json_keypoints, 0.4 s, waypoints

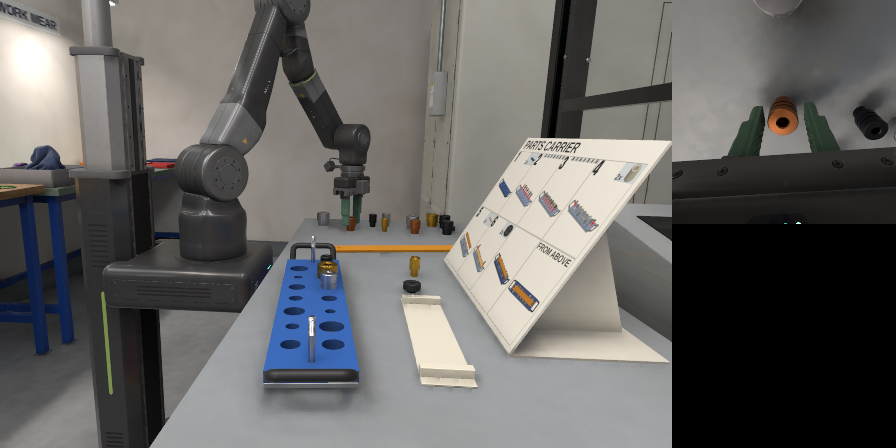R 359 275 30, 0 0 -100, 56 83 0, 40. Base. Camera 380 -954 264, -5 98 -20, 100 6 2
{"arm": {"points": [358.8, 275.6, 149.7, 342.2, 250.4, 29.8, 375.7, 299.7, 29.6]}, "base": [0.0, 0.0, 0.000]}

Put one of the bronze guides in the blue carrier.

{"arm": {"points": [358.7, 275.7, 149.8, 353.3, 266.9, 29.9, 364.6, 283.4, 29.8]}, "base": [0.3, 0.2, 0.001]}
